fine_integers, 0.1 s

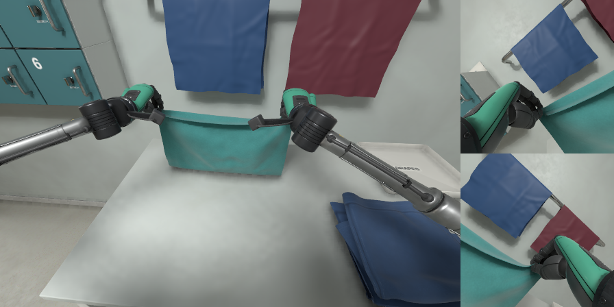R 667 -91 271, 67 0 -74, 74 0 67, 0, tips 14 42 125, 21 52 126, 3 51 126, -13 47 122, -27 49 109. L 669 281 272, 66 -1 -75, -75 0 -66, 0, tips 16 -46 122, 20 -58 126, 4 -51 124, -12 -48 122, -28 -50 110. Base. Head 6 31. Camera 135 9 532, 79 8 -61, 10 -100 -1
66672,-9133,27124,17940,17913,6878,0,1414,4219,12489,2107,5152,12601,292,5134,12591,-1266,4734,12188,-2740,4866,10926,66862,28107,27221,-17961,18035,-6896,0,1551,-4569,12187,1987,-5808,12600,396,-5138,12446,-1231,-4806,12172,-2807,-5017,10962,0,0,0,997,5495

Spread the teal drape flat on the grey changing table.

64485,-9148,25079,17965,17931,6832,10,1834,7438,10866,1914,3153,11696,461,4120,12050,-1265,4801,12185,-2750,4949,10918,64676,28092,25175,-17975,18068,-6879,0,1812,-6633,11169,1957,-3878,11806,460,-4514,12145,-1231,-4800,12172,-2796,-5061,10963,12,23,0,994,5497
